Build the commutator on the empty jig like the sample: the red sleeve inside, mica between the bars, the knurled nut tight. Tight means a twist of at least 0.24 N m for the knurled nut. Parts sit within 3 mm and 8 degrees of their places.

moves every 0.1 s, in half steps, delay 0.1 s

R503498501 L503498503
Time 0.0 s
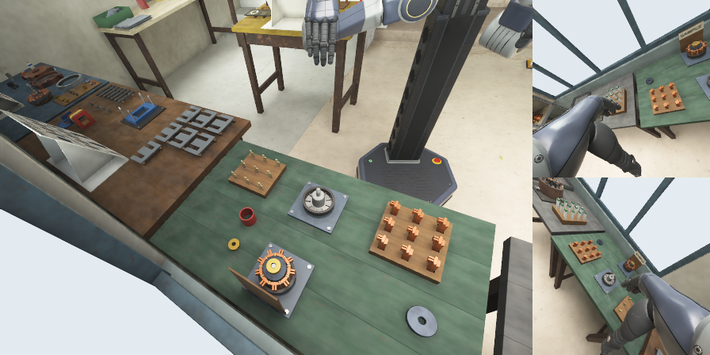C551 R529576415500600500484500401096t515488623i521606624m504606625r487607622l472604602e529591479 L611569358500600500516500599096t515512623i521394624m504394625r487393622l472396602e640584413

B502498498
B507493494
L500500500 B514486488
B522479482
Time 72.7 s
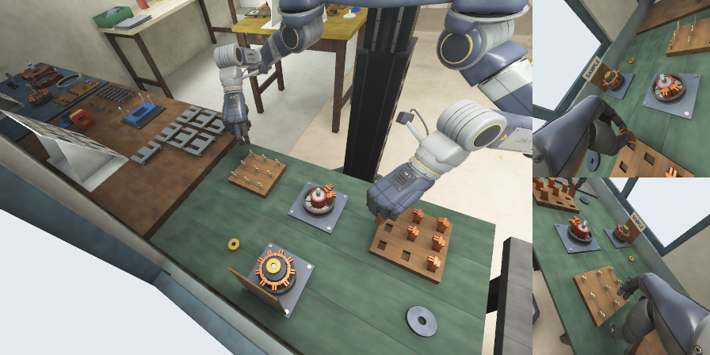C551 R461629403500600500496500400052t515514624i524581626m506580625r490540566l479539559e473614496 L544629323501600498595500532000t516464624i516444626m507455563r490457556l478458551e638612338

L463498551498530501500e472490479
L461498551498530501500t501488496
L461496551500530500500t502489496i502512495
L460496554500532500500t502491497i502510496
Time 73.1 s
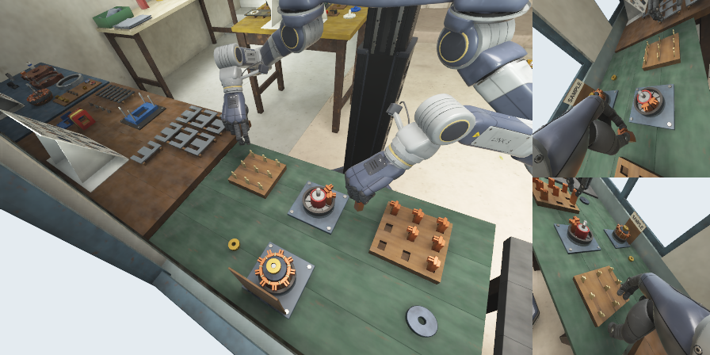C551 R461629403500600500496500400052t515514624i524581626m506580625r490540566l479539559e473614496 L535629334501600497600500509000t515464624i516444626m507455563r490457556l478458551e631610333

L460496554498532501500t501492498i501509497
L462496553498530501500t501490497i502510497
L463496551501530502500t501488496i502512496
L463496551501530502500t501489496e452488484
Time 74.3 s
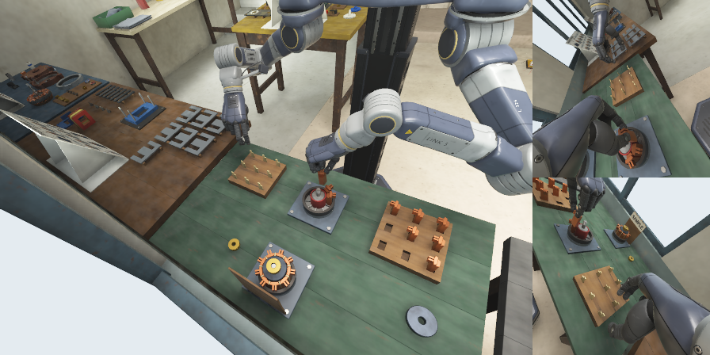C551 R461629403500600500496500400052t515514624i524581626m506580625r490540566l479539559e473614496 L517630357498600496593500462000t516465624i517445626m507455563r490457556l478458551e609608326

Lt501487496i502512495
Lt501486496i502514495
Lt501485495
hold
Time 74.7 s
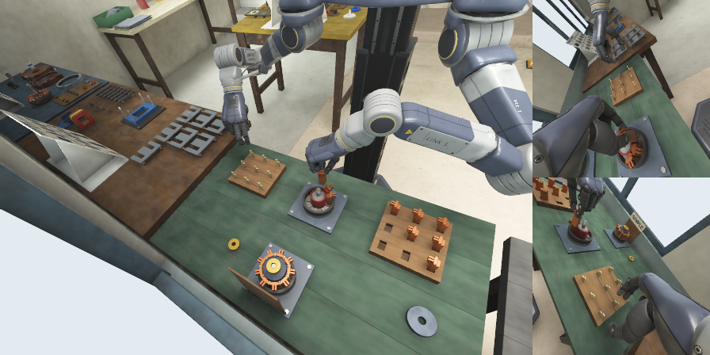C551 R461629403500600500496500400052t515514624i524581626m506580625r490540566l479539559e473614496 L517630357498600496593500462000t516464624i516445625m507455563r490457556l478458551e609608326

Lt502487496
Lt501489496i502513495
Lt501490497i502511496
Lt501491497i502510496
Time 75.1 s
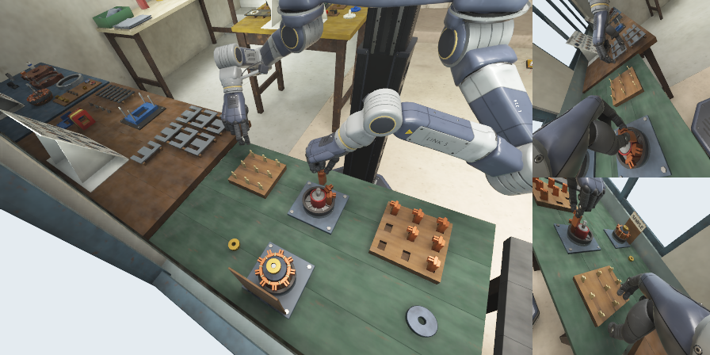C551 R461629403500600500496500400052t515514624i524581626m506581625r490540566l479539559e473614496 L517630357498600496593500462000t516464624i516444626m507455563r490457556l478458551e610608326

hold
L503500501498500501500t501492498i501509497
L504500500495500504500t501489496i501511496
L505500502492498506500t502487496i502513496
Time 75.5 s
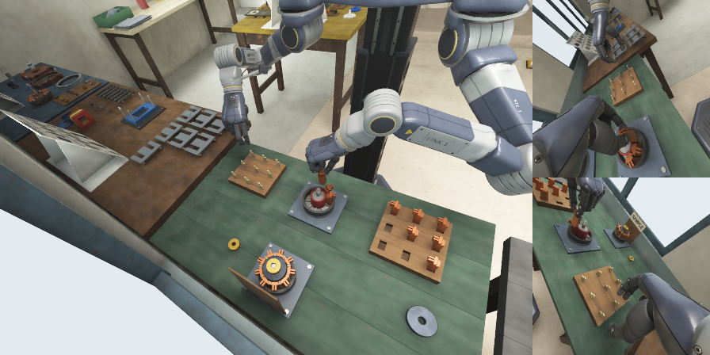C551 R461629403500600500496500400052t515514624i524581626m506580625r490540566l479539559e473614496 L517630357498600496593500462000t516465624i516444625m507455563r490457556l478458551e610608326

L506502504490498507500t502488496i502512496
L504506505491498508500
L503512503492498508500t501490497i502511496
L503516503493500505500t501491497i502510496
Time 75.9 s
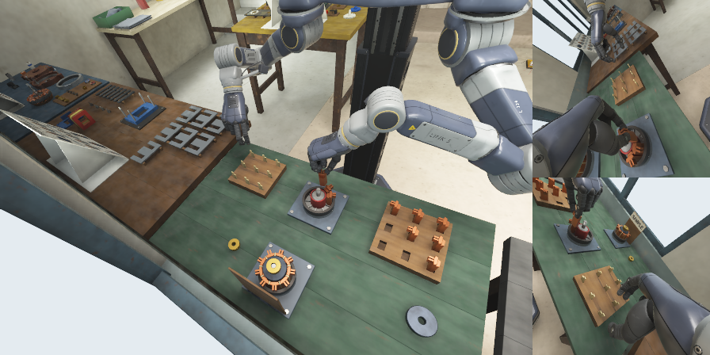C551 R461629403500600500496500400052t515514624i524581626m506580625r490540566l479539559e473614496 L518631357493599489593502463000t516464624i516444626m507455563r490457556l478458551e612609327

L503518503495500504500t500492498i501509497
L503518503495500504500i501508497
L503518501493500505500t501490497i502510497
L503516503495498504500t501491497i502509497
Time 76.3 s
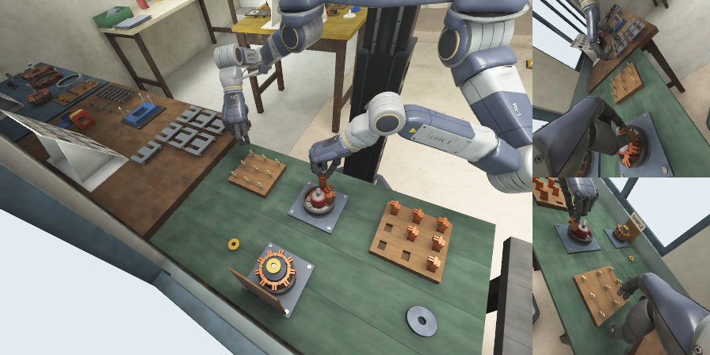C551 R461629403500600500496500400052t515514624i524581626m506581625r490540566l479539559e473614496 L518635357490598485593504463000t516465624i516444626m507455563r490457556l478458551e614613329

L503510503496498502500t501492497i501509497e508502503
L503504503498500501500t501493498i501508497
L503502501
L503500501t501491497i501509497
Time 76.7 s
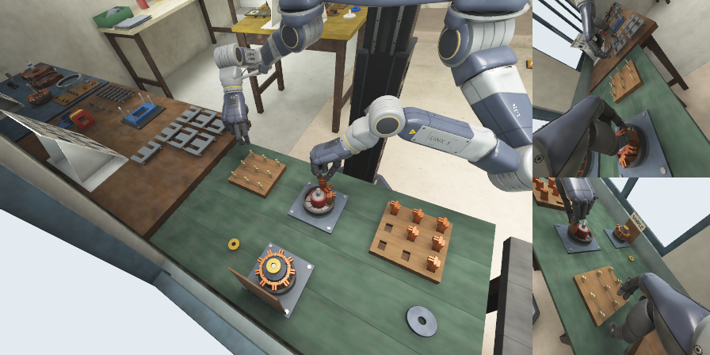C551 R461629403500600500496500400052t515514624i524581626m506580625r490540566l479539559e473614496 L518637358488598482593505464000t516465624i516445626m507455563r490457556l478458551e616614330

Lt501489497i501510497
Lt501488496i501510496
Lt501489497i502511496
Lt501491497i502510496
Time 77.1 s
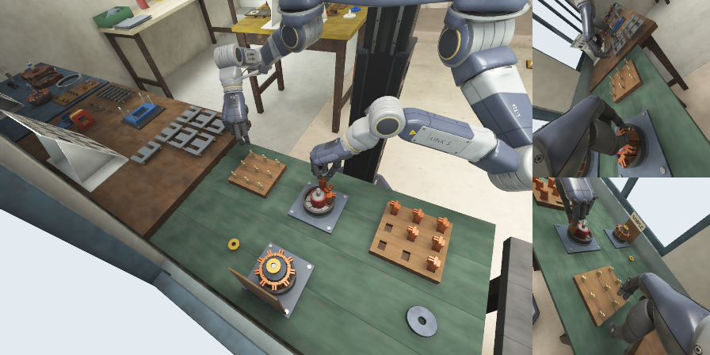C551 R461629403500600500496500400052t515514624i524581626m506580625r490540566l479539559e473614496 L518638358488598482593505464000t516465624i516445626m507455563r490457556l478458551e616614331

L503498501499500503500
L502498499499502503500
L499498498499502503500t501489496
L497496497497502503500t501487496i502512496
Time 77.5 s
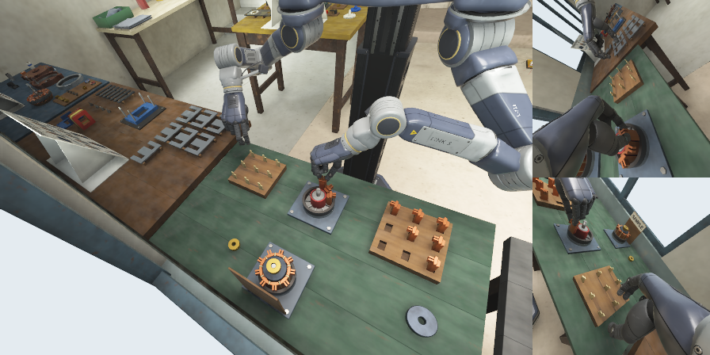C551 R461629403500600500496500400052t515514624i524581626m506580625r490540566l479539559e473614496 L518638357487597482593505463000t516465624i517445625m507455563r490457556l478458551e617614331

Lt501486495i502513495
Lt501485495i502514494
Lt502486496
Li502513495
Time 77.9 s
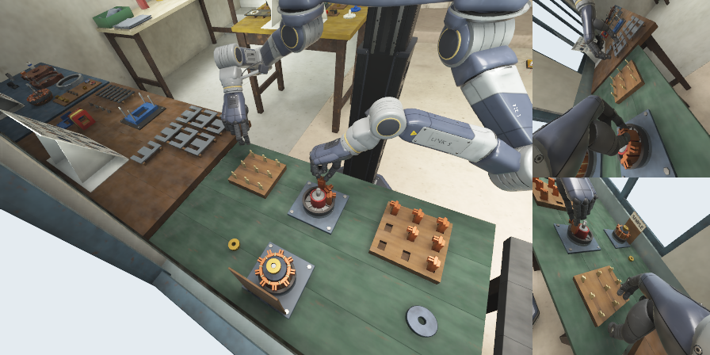C551 R461629403500600500496500400052t515514624i524581626m506580625r490540566l479539559e473614496 L517637357486597481592506462000t516464624i517445625m507455563r490457556l478458551e617614331

hold
hold
Lt501487495
L503500501496502502500t501489496i502512496
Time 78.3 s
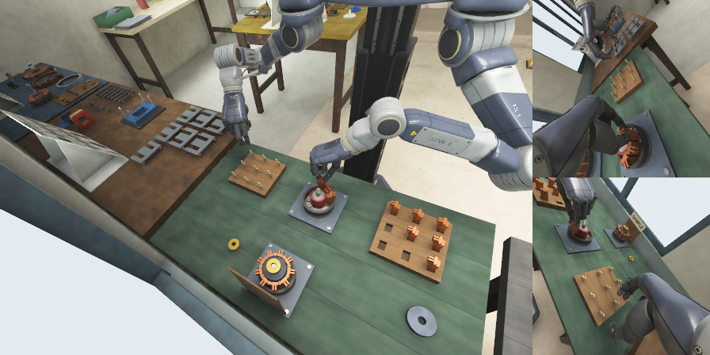C551 R461629403500600500496500400052t515514624i524581626m506581625r490540566l479539559e473614496 L517637357486597481592506462000t516464624i517444626m507455563r490457556l478458551e617614331

L503500503493500503500t501490497i501511496
L503500503491500504500
L504500505488500503500
L503502503490500502500t501490497
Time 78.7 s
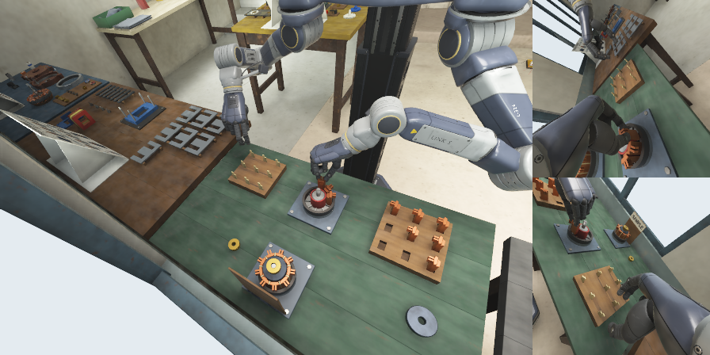C551 R461629403500600500496500400052t515514624i524581626m506580625r490540566l479539559e473614496 L517638357484596477592506462000t516464624i516444626m507455563r490457556l478458551e617615331

L503506503i502510497
L503510501t501491497
L503510501
L503508501t501492497i501509497
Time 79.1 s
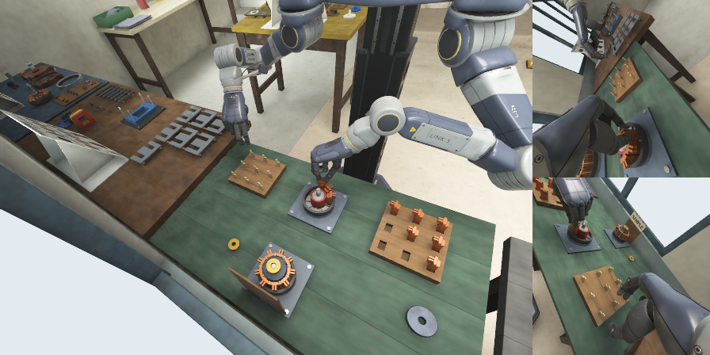C551 R461629403500600500496500400052t515514624i524581626m506580625r490540566l479539559e473614496 L518639357483595473592505462000t516465624i517444626m507455563r490457556l478458551e618616332

L503506501t501493498i501508497
Li501507497
Lt501492498i501508497r499500501l500500501
Lt501490497i501510497
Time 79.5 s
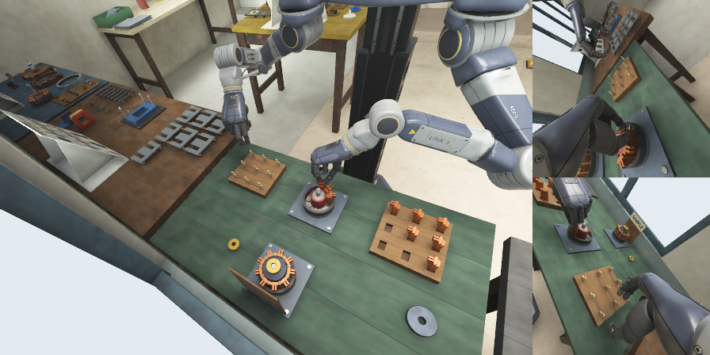C551 R461629403500600500496500400052t515514624i524581626m506580625r490540566l479539559e473614496 L518641357483595473592505462000t516465624i517444626m507455563r490457556l478458551e618616333

Lt501487496i502512496
Lr500500499
Lt501488496l501500499
Lt500490497i501510496
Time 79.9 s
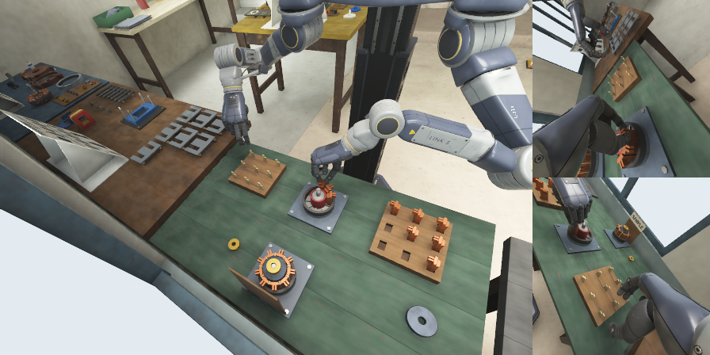C551 R461629403500600500496500400052t515514624i524581626m506580625r490540566l479539559e473614496 L518641357483595473592505462000t516464624i517444626m507455563r489457557l478458552e618616333

L501498502t500491498
Lt501492498i501509497
L501498502t501491497
Li501508497
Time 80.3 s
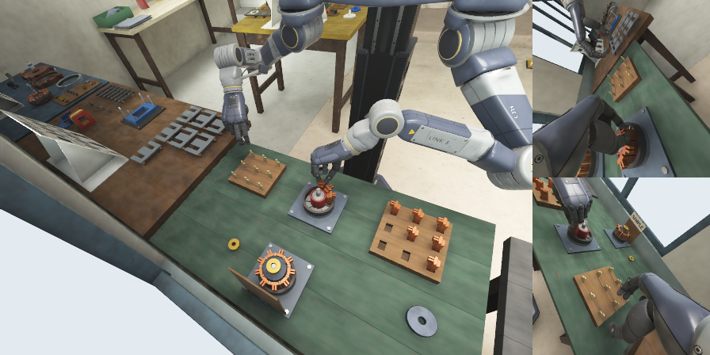C551 R461629403500600500496500400052t515514624i524581626m506580625r490540566l479539559e473614496 L517641357483595473592505462000t516465625i516445626m507455563r490457556l478458551e618616333

Lt500493498i501508498r500500501l500500501
Li501507498m500500501
L503500501498500501500t500492497i501509497
L503504503t501493498i501507498
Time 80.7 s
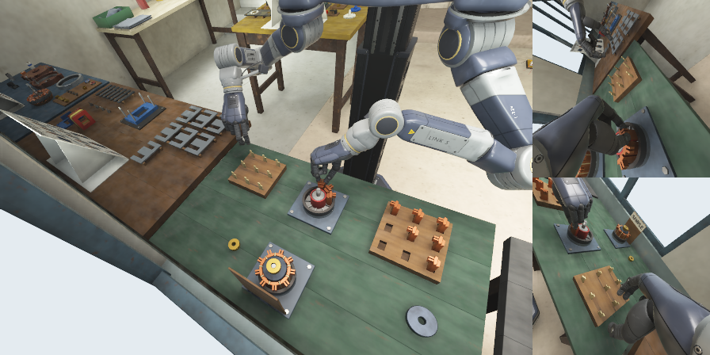C551 R461629403500600500496500400052t515514624i524581626m506580625r490540566l479539559e473614496 L517641357483595473592505462000t516465624i516444626m507455563r490457557l478458551e618616333

L503506503496502502500t501494498i501506498m500501501r500500501l501501501
L503508501m500501502
L503506501501500502500r500501502l501501501
Ll500500501
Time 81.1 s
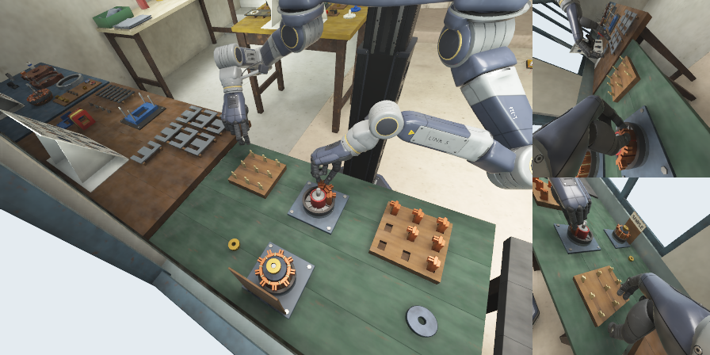C551 R461629403500600500496500400052t515514624i524581626m506581625r490540566l479539559e473614496 L518642357482594471592505461000t516465624i516444626m507456565r490458558l478459552e619617333

Lt500492498i501507498
Li501508497r500499499
Lm500500499l500500499
hold
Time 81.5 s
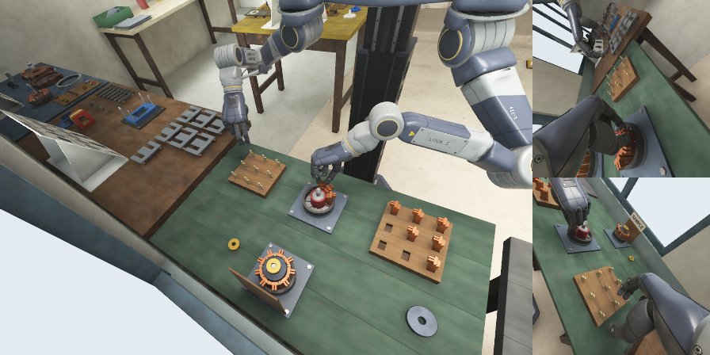C551 R461629403500600500496500400052t515514624i524581626m506581625r490540566l479539559e473614496 L518643358482594471592506461000t516465624i516444626m507456566r490458559l478459553e619618334

Li501507498r500500499
Lt500496499i500504499
Lt500501500i500501500m500500501r500500501l500500501
Lt500502500i500499500r500500501
Lt500503500i500498500
Lt500503500i500496500
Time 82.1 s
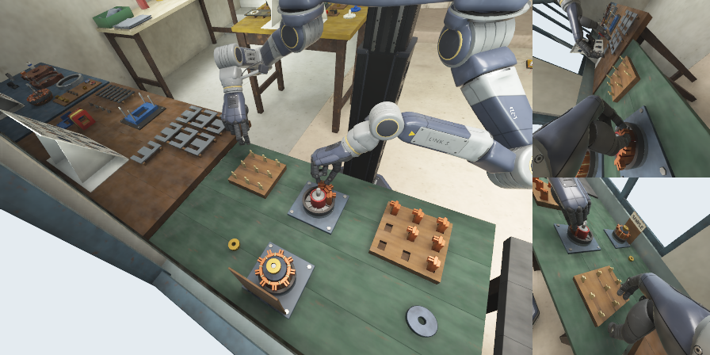C551 R461629403500600500496500400052t515514624i524581626m506580625r490540566l479539559e473614496 L518642358482594471592506461002t516467624i516443626m507456566r490458558l478459553e619618334

Lt500503500
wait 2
L501500502
Lt500498500i500498499m500500502r500501502l501501502
L503498501r500502503
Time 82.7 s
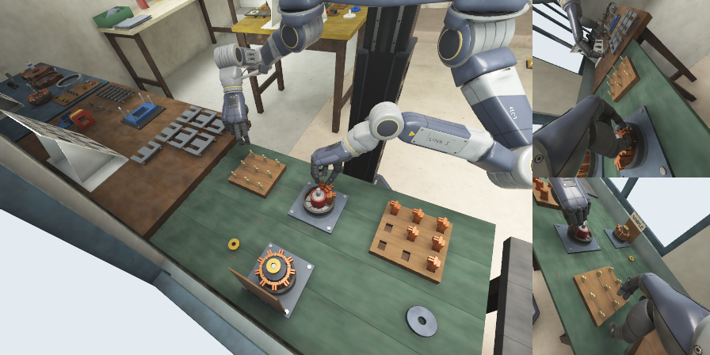C551 R461629403500600500496500400052t515514624i524581626m506580625r490540566l479539559e473614496 L517643357482594471592506461007t516470624i516440626m507456566r490458559l478459553e619618334

L503496503i499499500m500500502l501501502
L503494503m500500502r500500502
Lm500501503l500500502
Lt499500500m500501504r500500502l500500502
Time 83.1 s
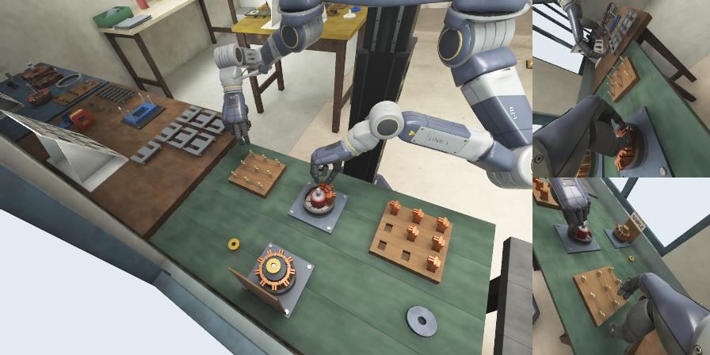C551 R461629403500600500496500400052t515514624i524581626m506580625r490540566l479539559e473614496 L518642358482594471592506461006t516468624i515438626m507456568r490459562l479461556e619617334

Lr500500502
Lm499500502r500500502l500500502
L501492502t500502500i500498500m499500502r500500502
L501476502500496500500
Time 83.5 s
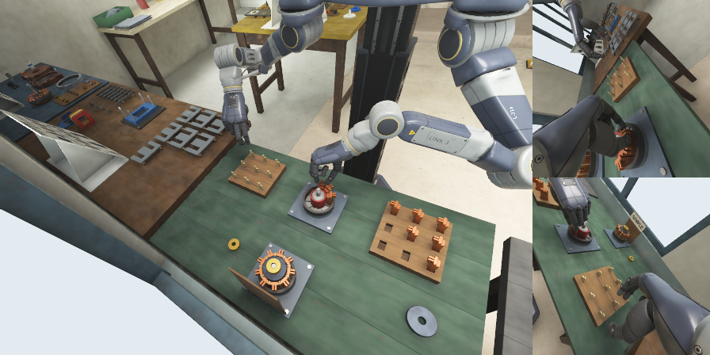C551 R461629403500600500496500400052t515514624i524581626m506580625r490540566l479539559e473614496 L518642358482594471592506461005t515468624i515438626m507457572r490459564l479461558e619617334

L502466499500488500500t500502500r500501501l500500501
L506468498500474500500e473494488
L515476489502466499500r500500501
L529486472506464498500
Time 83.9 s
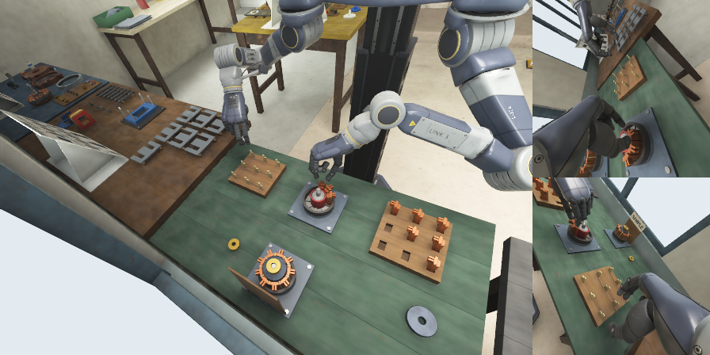C551 R461629403500600500496500400052t515514624i524581626m506580625r490540566l479539559e473614496 L518636358485594470595506471008t515470624i515437626m506457574r490460566l478461559e615616332

L541494463509464496500
L546498461509464496500
L546500461508466499500
L546502461508466499500
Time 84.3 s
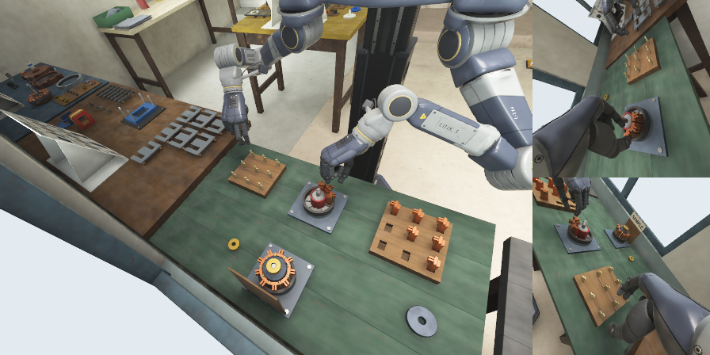C551 R461629403500600500496500400052t515514624i524581626m506580625r490540566l479539559e473614496 L526634350495596473600505498008t515470624i515437626m506457574r490460566l478461559e619618334

L548502460510464498500
L546502461511464500500e535508522
L546502461509464501500
L547504463509466501500
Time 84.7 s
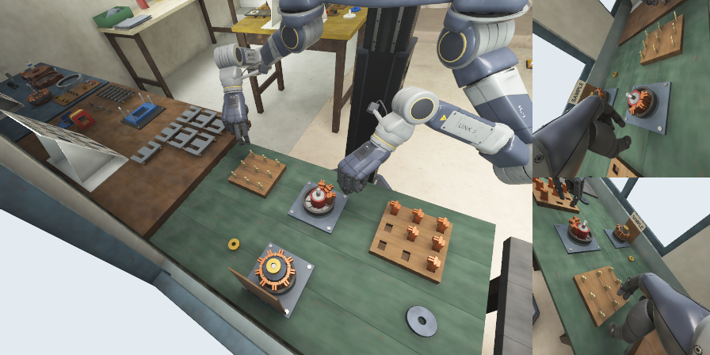C551 R461629403500600500496500400052t515514624i524581626m506580625r490540566l479539559e473614496 L536635341502598480597504526008t515470624i515437626m506457574r490460566l478461559e628621339

L549502462509466501500
L548500460508464503500
L548502460508464503500
L551502461508466503500e528506529
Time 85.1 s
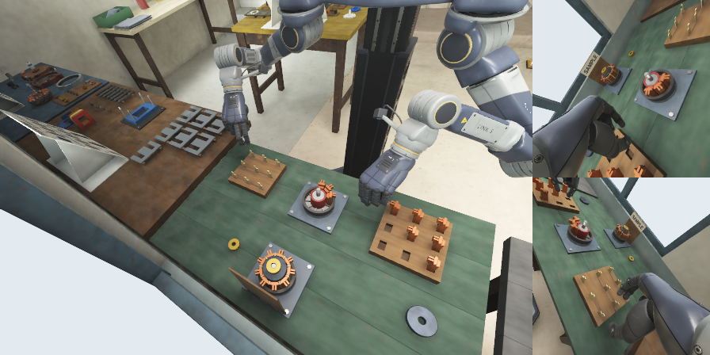C551 R461629403500600500496500400052t515514624i524581626m506581625r490540566l479539559e473614496 L547636333504599488586502551008t515470624i515437626m506457574r490460566l478461559e635624346

L551502461508464503500
L548502460509464505500
L546506461507466506500
L548510460507466506500
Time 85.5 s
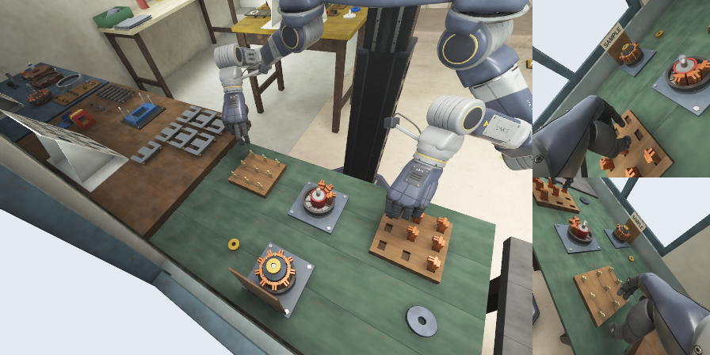C551 R461629403500600500496500400052t515514624i524581626m506580625r490540566l479539559e473614496 L558636324503600496569501573008t515470624i515437626m506457574r490460566l478461559e640626353

L537518469504472505500
L517528484501486502500e508510529
L503526497
L501512502500500500500
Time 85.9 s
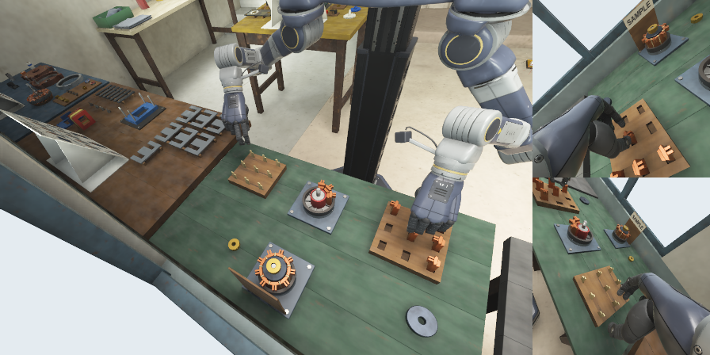C551 R461629403500600500496500400052t515514624i524581626m506580625r490540566l479539559e473614496 L565641317500600500553500585008t515470624i515437626m506457574r490460566l478461559e643629361

hold
hold
L503502501
L503508501
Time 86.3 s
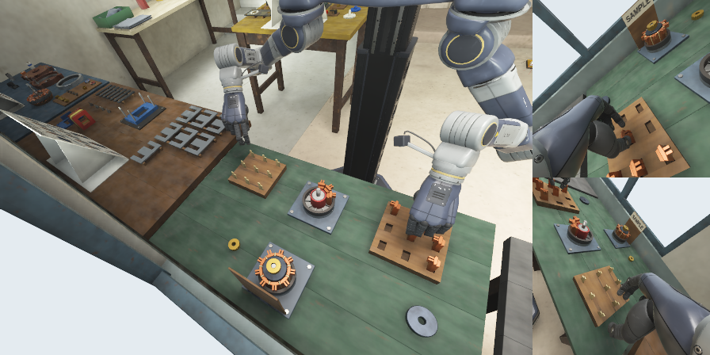C551 R461629403500600500496500400052t515514624i524581626m506580625r490540566l479539559e473614496 L565642318500600500553500585008t515470624i515437626m506457574r490460566l478461559e643630362

L503514501
L503516501
L503514501
L501512502
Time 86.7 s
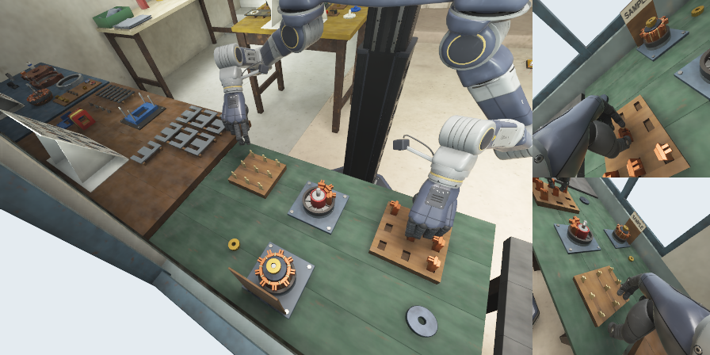C551 R461629403500600500496500400052t515514624i524581626m506580625r490540566l479539559e473614496 L565646317500600500553500585008t515470624i515437626m506457574r490460566l478461559e643631365

hold
hold
hold
Lt500495500i500506500
hold
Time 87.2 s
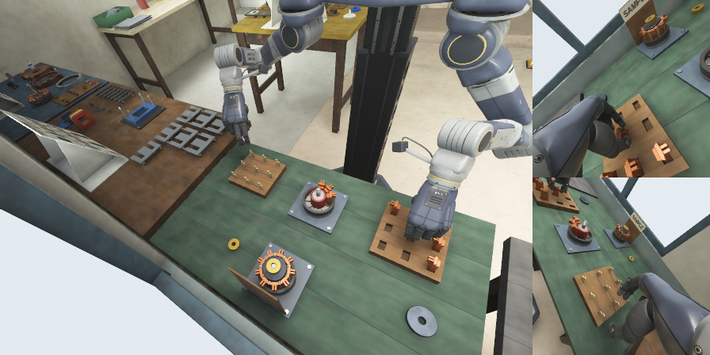C551 R461629403500600500496500400052t515514624i524581626m506580625r490540566l479539559e473614496 L565647318500600500553500585008t515470624i515437626m506457574r490460566l478461559e643632366

Lt500495500i501507500
Lt500495500i501507500
Lt500495500i501504500
Lt500496499i501506498r500500499
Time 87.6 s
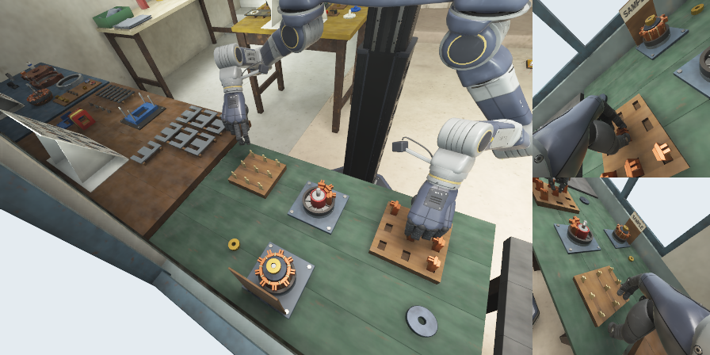C551 R461629403500600500496500400052t515514624i524581626m506581625r490540566l479539559e473614496 L565647318500600500553500585000t515465625i516443627m506457574r490460566l478461559e643632366

Lt501492497i502510496m500500498r500500497l501500498
Lt501490496i502512495m501500497
Lm501500497r500500497l501500497
Lt501488496i501512496m500500497r500500497
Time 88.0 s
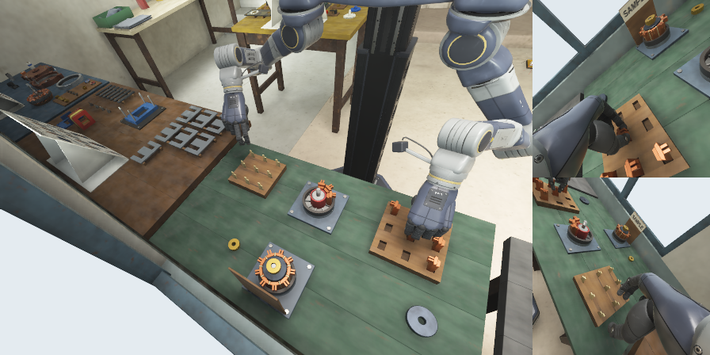C551 R461629403500600500496500400052t515514624i524581626m506581625r490540566l479539559e473614496 L565647318500600500553500585000t515465624i517445626m506457571r490460564l479461558e643632366

Lm500500497r500500497l500500498
Lm500500497r500500497l500500498
hold
Lt502484495i503516494m500500497r500499497l500499498
Lt502483494i503517493m500500497l500499498
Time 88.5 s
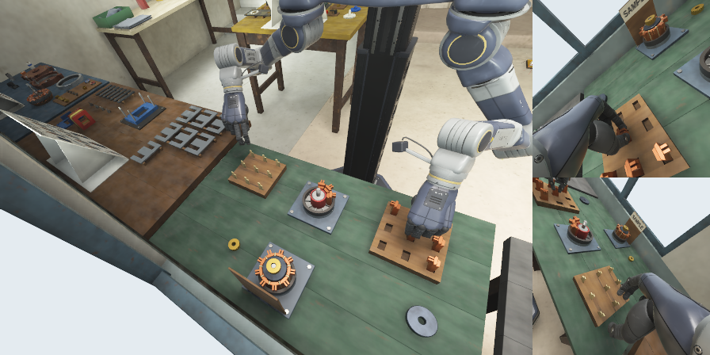C551 R461629403500600500496500400052t515514624i524581626m506580625r490540566l479539559e473614496 L565647318500600500553500585000t515465624i516445626m507457568r490460560l479461555e643632366

Lm500500497r500499498l500499498
Li503517493m500499498r500499498l500499498
hold
hold
L503484501t503483494m500499499r499499499
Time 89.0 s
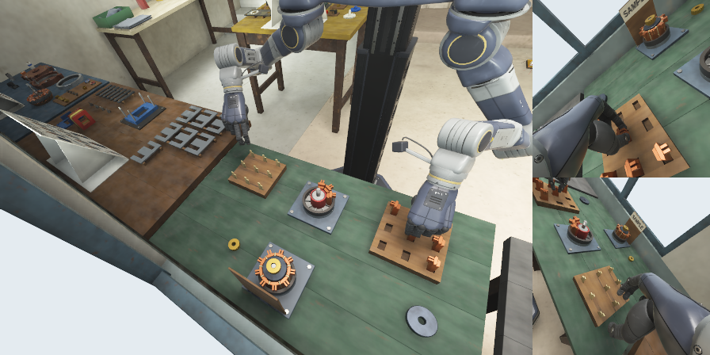C551 R461629403500600500496500400052t515514624i524581626m506580625r490540566l479539559e473614496 L565647318500600500553500585000t515464624i516445626m507456564r490458557l478459552e643632366

L503468503500502500500
L501450502500512500500
L499438503500524500500
L493438509500528500500
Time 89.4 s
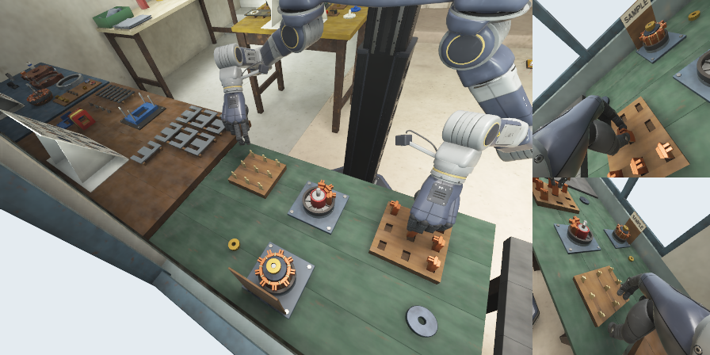C551 R461629403500600500496500400052t515514624i524581626m506580625r490540566l479539559e473614496 L565640318500600500557500582000t515464624i516445626m507455563r490458556l478459551e643629362

L484448518500528500500e504464453
L472470531500522500500
L462490544500516500500
L457496547500512500500
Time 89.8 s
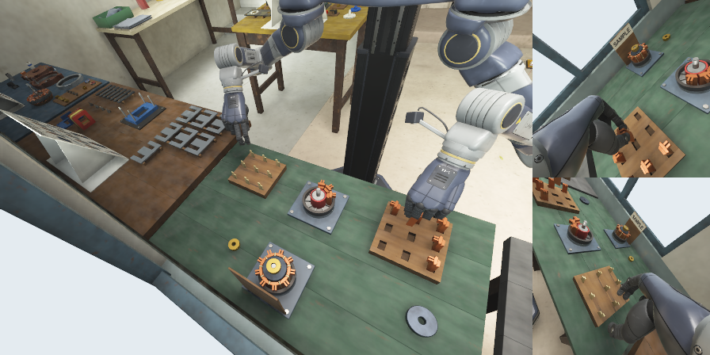C551 R461629403500600500496500400052t515514624i524581626m506581625r490540566l479539559e473614496 L561630321501600500572500570000t515464624i516445626m507455563r490458556l478459551e643622352

L456494545500510500500
L456494545500510500500e466492462
L456496545500512500500
L455496547500512500500
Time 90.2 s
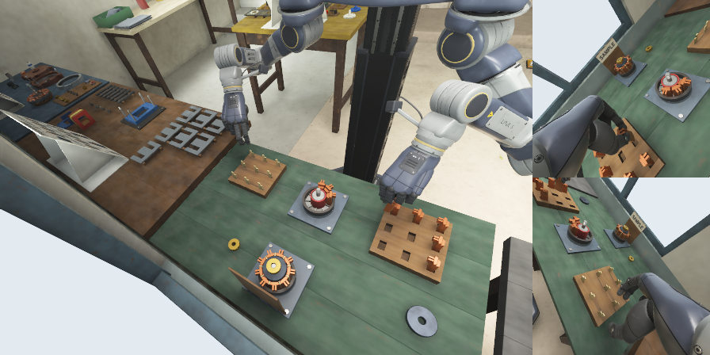C551 R461629403500600500496500400052t515514624i524581626m506580625r490540566l479539559e473614496 L551629331501600500578500563000t515464624i516445626m507455563r490458556l478459551e636621345

L455498547500510500500
L455498547500510500500
L454496546498512501500
L454496546498512501500e444486472
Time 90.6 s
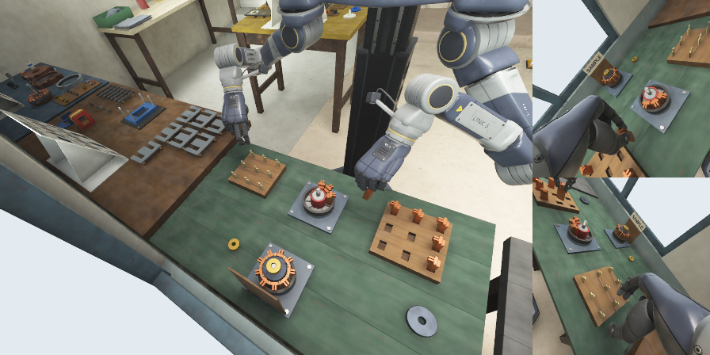C551 R461629403500600500496500400052t515514624i524581626m506580625r490540566l479539559e473614496 L541629342501600499583499556000t515464624i516445626m507455563r490458556l478459551e625620338

L454496546500512500500
L452496546501512502500
L452498545501512502500r500499500
L448496537500514500500
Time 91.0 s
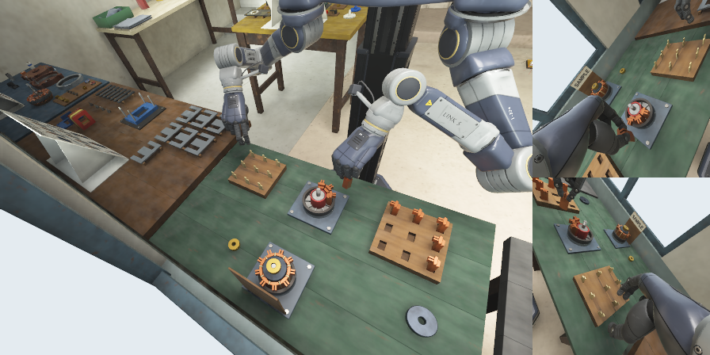C551 R461629403500600500496500400052t515514624i524581626m506580625r490540566l479539559e473614496 L530628352501600499588500548000t515464624i516445626m507455563r490458556l478459551e611618332

L445496528498516501500e441480484
L442498516501518502500
L441498505501518502500
L456504499500512500500
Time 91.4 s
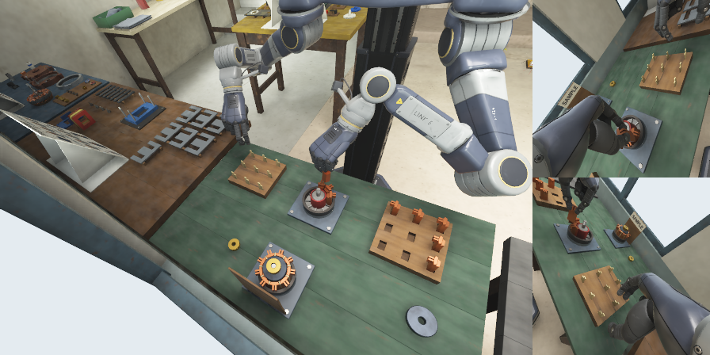C551 R461629403500600500496500400052t515514624i524581626m506580625r490540566l479539559e473614496 L517628358501600499593500537000t515464624i516445626m507455563r490457556l478459551e598614329

L475510498498508501500
L491506499
hold
L503498501501500502500
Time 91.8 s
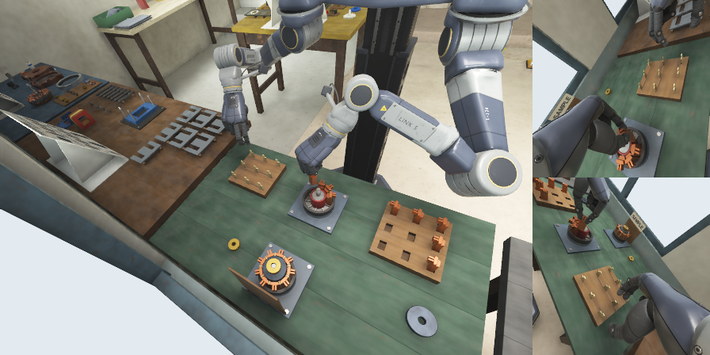C551 R461629403500600500496500400052t515514624i524581626m506581625r490540566l479539559e473614496 L510630357501600498595500530000t515464624i516445626m507455563r490457556l478459551e594613329

hold
hold
L503500501496498500500
L503500503493498499500
